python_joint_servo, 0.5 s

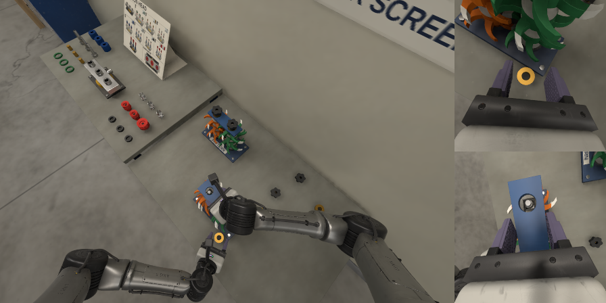R joints 31 24 -78 121 13 -75 -139, 341 34 248, 41 40 -82, 70 -71 0, 51. L joints 17 28 -105 103 -45 -70 -82, 210 38 78, 72 -30 -62, -38 -93 0, 55. Torso joints 591. Base. Head 0 66. Camera 220 0 917, 41 0 -91, 0 -100 0
right.servo_j([0.534, 0.413, -1.364, 2.118, 0.226, -1.317, -2.421])
right.gripper.move(0.051)
left.servo_j([0.298, 0.490, -1.836, 1.793, -0.783, -1.215, -1.437])
left.gripper.move(0.055)
torso.move(0.591)
base.move(0.000, 0.000, 0.000)
head.move(0.002, 1.152)

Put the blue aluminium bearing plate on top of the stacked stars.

right.servo_j([0.535, 0.405, -1.366, 2.111, 0.224, -1.316, -2.420])
right.gripper.move(0.044)
left.servo_j([0.306, 0.482, -1.852, 1.784, -0.788, -1.226, -1.425])
head.move(0.003, 1.152)
